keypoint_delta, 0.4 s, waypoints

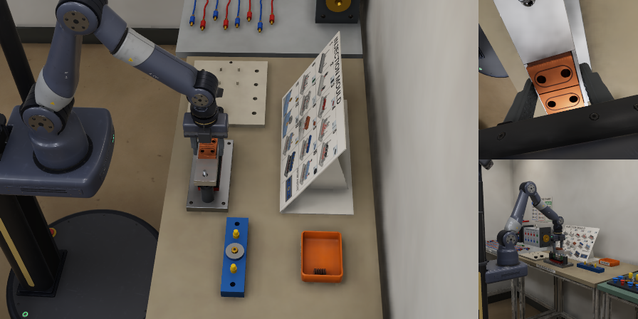R -132 1412 1216, -1 100 0, 100 1 -6, 56. Base. Camera 1523, -3 77 64, 100 4 0

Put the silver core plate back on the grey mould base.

R500507501512499499490499500 B500500500
